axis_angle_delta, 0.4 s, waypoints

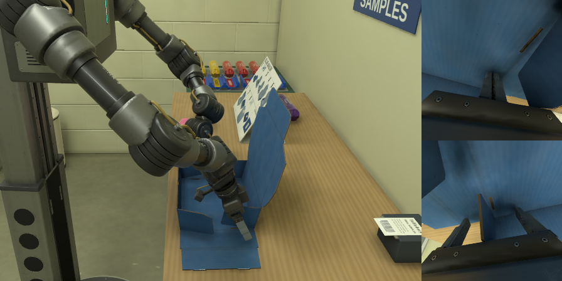R 539 -130 25, 43 5 -90, -9 100 1, 100. L 466 136 18, 37 14 -92, -30 95 2, 4. Base. Camera 456 -1122 757, -2 90 -43, 100 3 3

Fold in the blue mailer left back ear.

right position: -0.1 -0.1 -1.6; rotation: -1.00 0.04 -0.08 0.4
left position: 0.4 0.1 -1.0; rotation: -0.93 -0.34 0.11 0.9; gripper: 0.6
base: 0.0 0.0 0.0
